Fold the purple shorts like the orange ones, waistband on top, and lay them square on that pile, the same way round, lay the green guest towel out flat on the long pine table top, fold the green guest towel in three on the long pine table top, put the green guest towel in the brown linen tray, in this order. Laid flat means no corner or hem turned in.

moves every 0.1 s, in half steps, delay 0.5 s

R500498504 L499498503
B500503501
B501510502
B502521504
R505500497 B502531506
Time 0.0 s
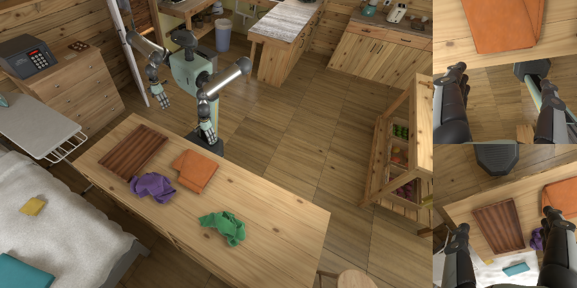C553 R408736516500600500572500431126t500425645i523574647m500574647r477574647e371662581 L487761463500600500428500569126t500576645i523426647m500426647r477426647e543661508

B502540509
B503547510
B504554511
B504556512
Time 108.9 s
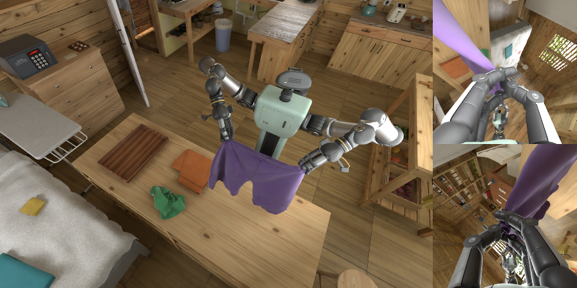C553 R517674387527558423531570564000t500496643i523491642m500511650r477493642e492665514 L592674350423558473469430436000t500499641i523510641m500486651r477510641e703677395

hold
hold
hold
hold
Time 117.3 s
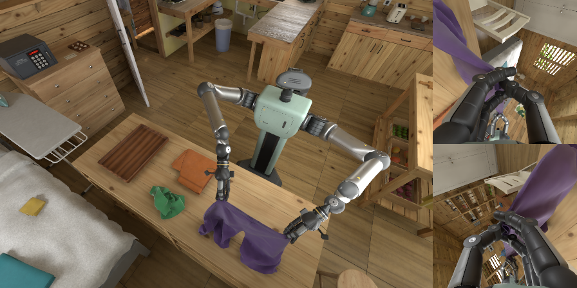C553 R514738344499553415530581550000t500496643i523491642m500511651r477493642e491679476 L586737301426553459470419450000t500499641i523510641m500485651r477511641e699703379

R526548554507500496500 L528548551506502494500
R525546553507500496500 L529544552506502494500
R524546551507500496500 L530548554507500496500
R524548551507500496500e481536503 L529550552507500496500
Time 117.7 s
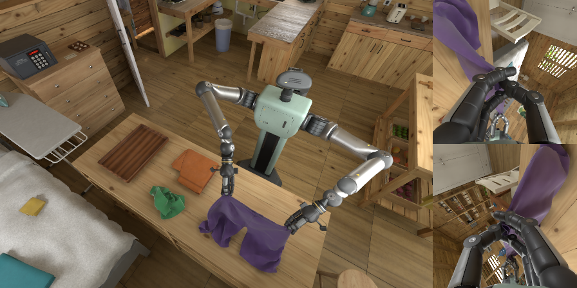C553 R521749355500556417532578553000t500496643i523491642m500511651r477493642e488682479 L593748313427557461468422446000t500499641i523510641m500485651r477511641e708709384

R526546552507500496500 L529550552507500496500
R529548552507500496500 L527550553507500496500
R531546551507500496500 L527548553506500494500
R531548551507500496500 L529548552508500493500
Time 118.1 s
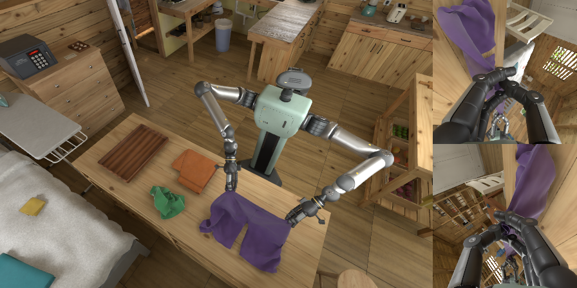C553 R527760366502561420534574557000t500496643i523491642m500511651r477493642e486683481 L599759323429561464465426443000t500499641i523510641m500485651r477511641e715713388

R529550552506500494500 L529546552509500495500
R529552557506500494500 L529548552507500496500
R529550557507500496500 L531548551507500496500
R528546555507500496500e489540492 L532546553507500496500
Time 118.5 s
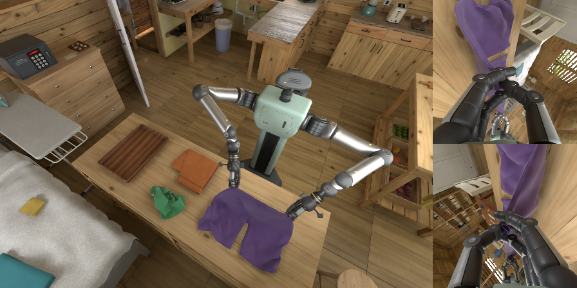C553 R533771377503565424536570561000t500496643i523491642m500511651r477493642e483689481 L606771334431564467464429439000t500499641i523510641m500485651r477511641e722719394

R530544554507500496500 L530546554507500496500
R528548555509500495500 L528548555508500493500
R528548555509498495500 L528548555508500493500
R529550557510500494500 L528548555510500494500e513516527
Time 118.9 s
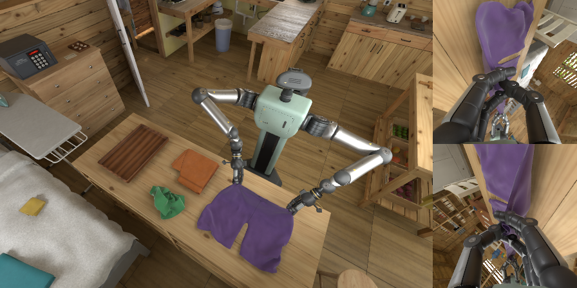C553 R540782388506568427539566564000t500496643i523491642m500511651r477493642e481694480 L612782345433568470462434435000t500499641i523510641m500485651r477511641e727724401

R528546555510500492500 L527546553510500494500
R530546554510500492500e491556496 L529546552510502494500
R530546554512500493500t500516491 L533546555512502493500e510500522
R530546554512500493500 L532544553511500491500
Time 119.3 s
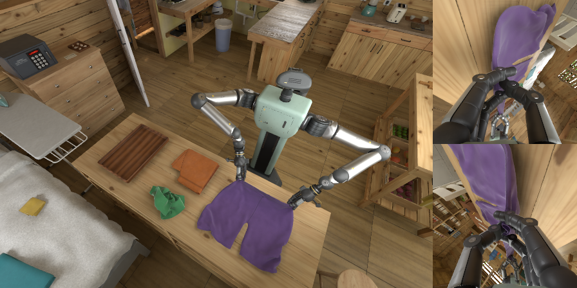C553 R547792399508572431541561568000t500496643i523491642m500511651r477493642e480701477 L619793357436572474460439432000t500499641i523510641m500485651r477511641e732728408

R530544554510500494500 L532540553511500491500
R532542558512500493500 L532540558512500493500
R531536560513500490500 L533538559514500492500
R530532559513500490500r500498499e496544505 L531534556513500490500
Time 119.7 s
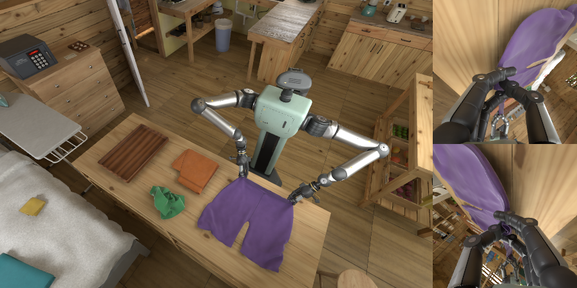C553 R553803411511576436543554572000t500496643i523491642m500511651r477493642e479710475 L625804368439576480457446428000t500499641i523510641m500485651r477511641e736731415

R524528548512500493500e495548507 L526528547513500490500
R519520535510500494500 L519520535510500494500
R511510519 L512510518505500497500
L506502506
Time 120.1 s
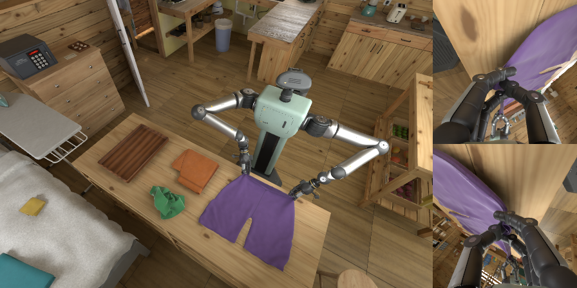C553 R560813422515581444546545577000t500496643i523491642m500511651r477493642e480719471 L633813380443581487454455423000t500499641i523510641m500485651r477511641e738730420

R499498503
L499498503
Rt500515491 L499500503i500499500
Rt500504496i500511503m500488493r500509502 Lt500500498i500489503m500514493r500489503
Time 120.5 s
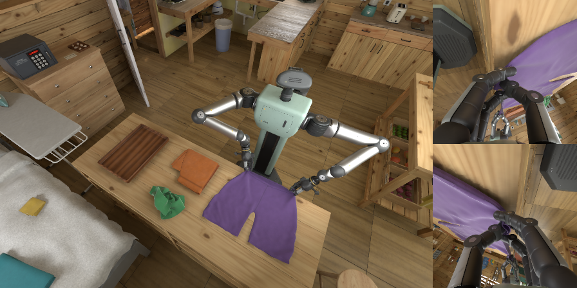C553 R566819432520585451548535580000t500496643i523491641m500511651r477493642e479728472 L638820389447585495452465420000t500499641i523510641m500485651r477511641e739729423

Rt500483502i500529506m500509497r500527505 Lt500522504i500475506m500494496r500475506
Rt500471503i500540505m500521498r500538505 Lt500532505i500463506m500483497r500462506
Rt500470503i500535503m500519497r500533503 Lt500538504i500460503m500478496r500460503
Rt500475501i500527500m500519497r500519500 Lt500527502i500467499m500479497r500467499
